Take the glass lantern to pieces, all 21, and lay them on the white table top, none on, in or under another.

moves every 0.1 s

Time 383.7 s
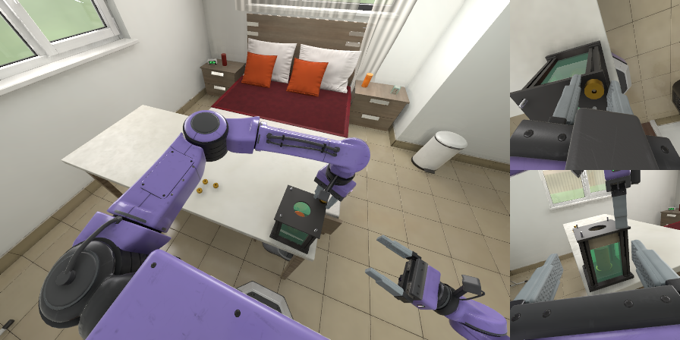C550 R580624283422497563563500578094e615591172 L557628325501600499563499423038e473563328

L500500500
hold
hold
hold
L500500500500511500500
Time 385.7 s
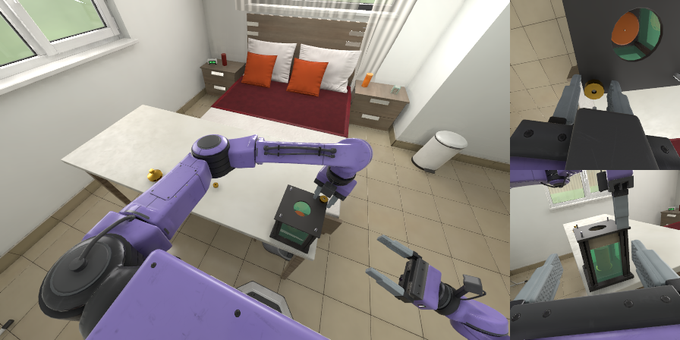C550 R580623283422497563563500578094e615591172 L556627324499600501431499573038e473578329

hold
L500500500
hold
L500500500500500500500
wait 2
L500500500500500500497
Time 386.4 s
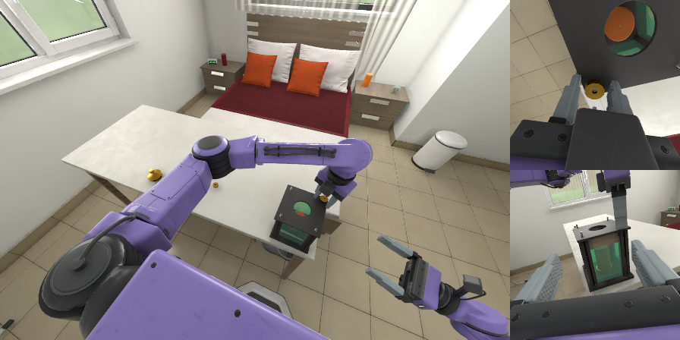C550 R580623283422496563563500578094e615591172 L556627324499600501437499577037e473579329

L500500500500500500497
L500500500500500500497
hold
L500500500500500500497
hold
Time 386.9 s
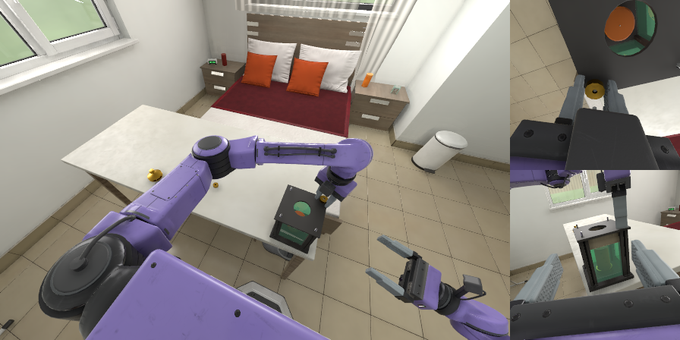C550 R580623283422496563563500578094e615591172 L556627324499600501437499577029e473579329

L499500500500500500497
hold
L499500500500500500497
hold
L500500500500500500497
hold
L500500500500500500497
L500500500500500500497
L500500500500500500497
L500500500500500500497
L500500500500500500497
L500500500500500500497
L500500500500500500497
L500500500500500500497
L500500500500500500497
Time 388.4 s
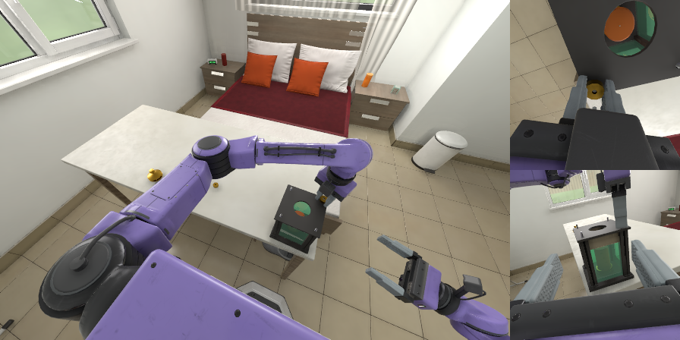C550 R580623283422497563563500578094e615591172 L556627324499600501437499577023e473579329

L500500500500489500497
L500499500500467500497
L500499500500446500497
L500499500500435500500
L500499500500432500500
